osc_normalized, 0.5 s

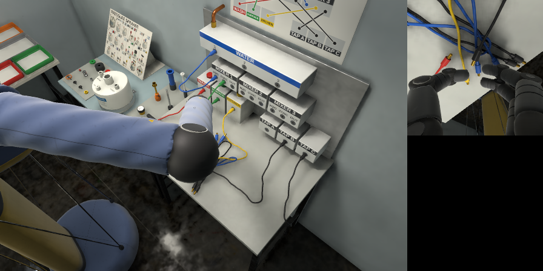R 614 -376 859, -6 7 -100, -72 -69 0, 22, tips 0 -23 159, 15 22 160, -15 22 160. Base. Camera 254 -969 1961, 35 49 -80, 76 -64 -6

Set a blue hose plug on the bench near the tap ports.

[-0.028, -0.025, -0.045, -0.002, -0.004, 0.370, 0.70, 0.000, 0.000, 0.000, 0.000, 0.000, 0.000, 0.000, 0.000, 0.000, 0.000, 0.000, 0.000]
